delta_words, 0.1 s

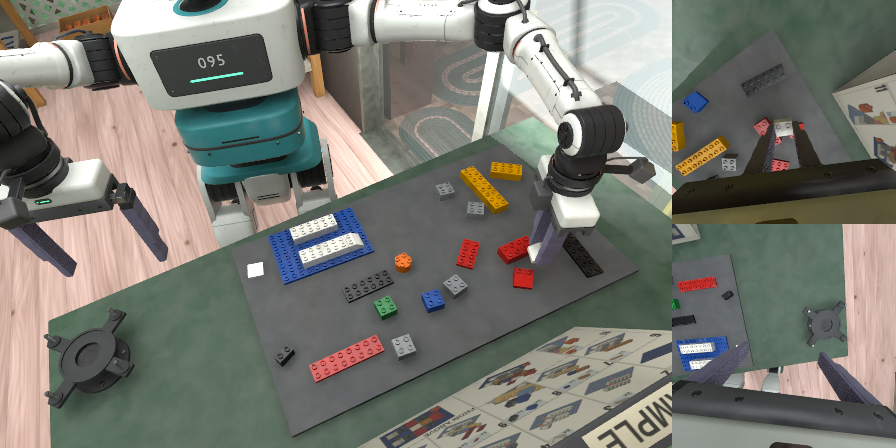R -379 482 356, 0 100 0, -99 0 -12, 128. L 294 644 438, 1 100 -1, -3 -1 -100, 31. Base. Camera 718, -8 77 63, 99 10 0

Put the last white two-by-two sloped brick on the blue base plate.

R right 0 tipaway 0 L left 52 up 1 away 21 tipaway 1 cw 23 tipleft 1 close 10 B500500500
